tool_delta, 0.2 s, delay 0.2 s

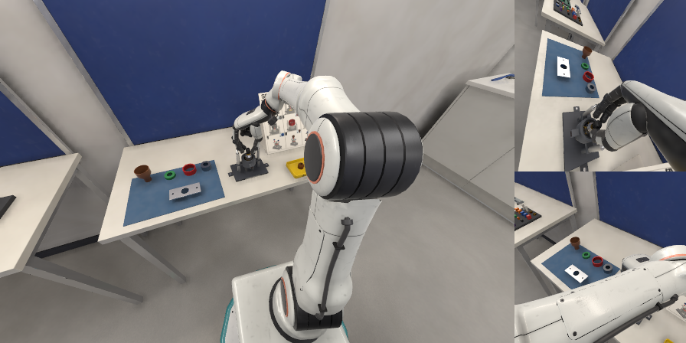R -40 461 587, 0 100 1, -95 0 30, 24, tips 21 44 177, 34 89 178, 9 89 178, -14 57 94, -30 55 84. Camera 592, 0 72 70, 100 0 0

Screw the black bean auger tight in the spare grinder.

R500500500500501500489t500506500i500495500m500495500r500500499l500500500
